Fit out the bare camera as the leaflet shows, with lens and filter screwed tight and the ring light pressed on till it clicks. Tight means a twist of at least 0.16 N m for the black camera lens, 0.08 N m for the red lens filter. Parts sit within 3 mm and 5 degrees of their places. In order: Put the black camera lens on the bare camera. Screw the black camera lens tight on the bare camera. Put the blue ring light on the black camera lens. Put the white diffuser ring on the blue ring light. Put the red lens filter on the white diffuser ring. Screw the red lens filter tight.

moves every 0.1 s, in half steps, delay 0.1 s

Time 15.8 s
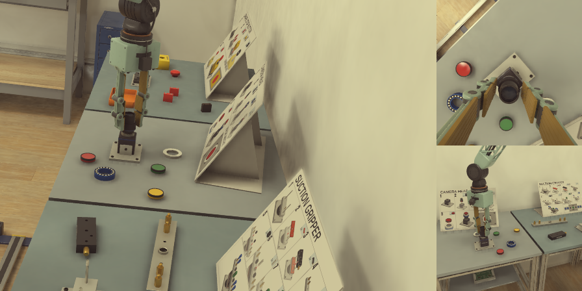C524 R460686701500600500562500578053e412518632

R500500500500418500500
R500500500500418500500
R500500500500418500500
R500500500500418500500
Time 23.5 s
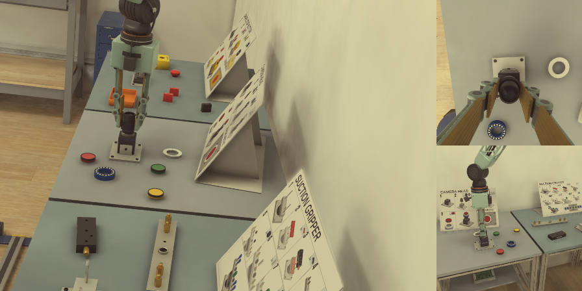C524 R460686701500600500596500473042e413518632

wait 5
R500496500
hold
hold
R500496500500500500511
hold
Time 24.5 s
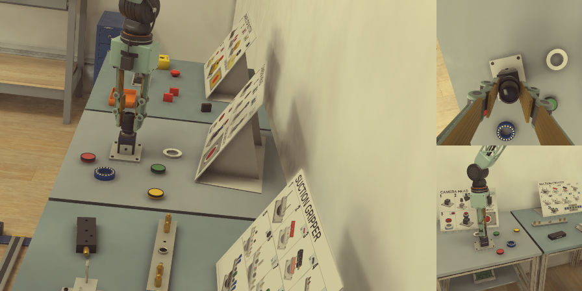C524 R460686701500600500595500469042e413518632

hold
hold
R500502500500486500500
R498502500500454500500
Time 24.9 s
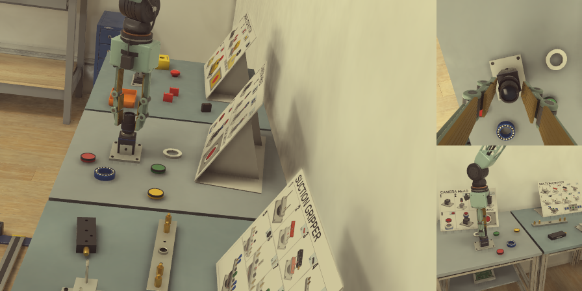C524 R460686701500600500596500473053e412518632

R498500500500428500500
R500500500500418500500
R500500500500418500500
R500500500500418500500
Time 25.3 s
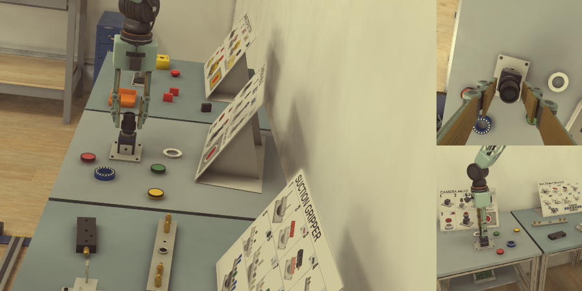C524 R460686701500600500595500530053e412518632

R500500500500418500500
R500500500500418500500
R500500500500418500500
R500500500500418500500
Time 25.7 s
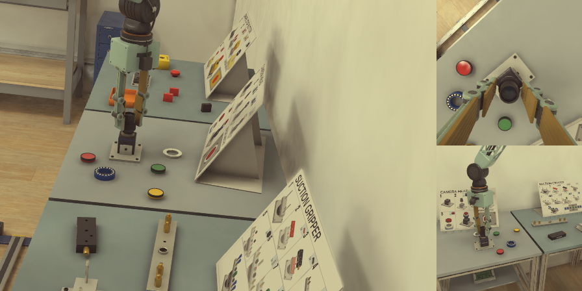C524 R460686701500600500553500585053e412518632

R500500500500418500500
R500500500500418500500
R500500500500418500500
R500500500500418500500
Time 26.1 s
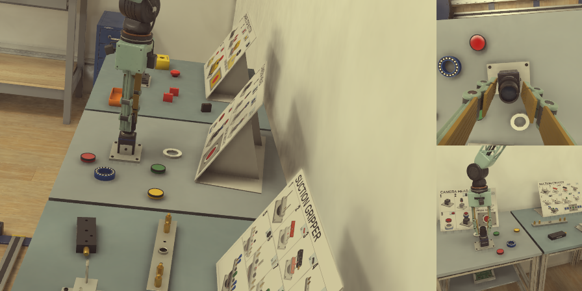C524 R460686701500600500501500600053e412518632

R500500500500418500500
R500500500500418500500
R500500500500418498500
R500502500500420498500
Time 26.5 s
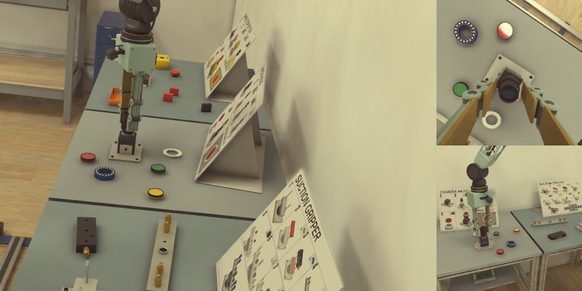C524 R460686701500600500442500582053e412518632

R500500500500422500500
R502500500500422500500
R500500500500420500500
R498500500500420500500
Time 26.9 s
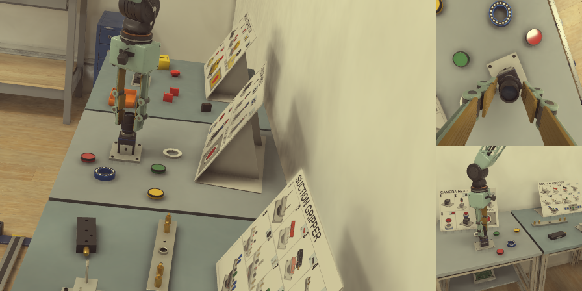C524 R460686701500600500404500527053e412518632

R500500500500422500500
R500500500500422500500
R500500500500422500500
R500500500500420500500
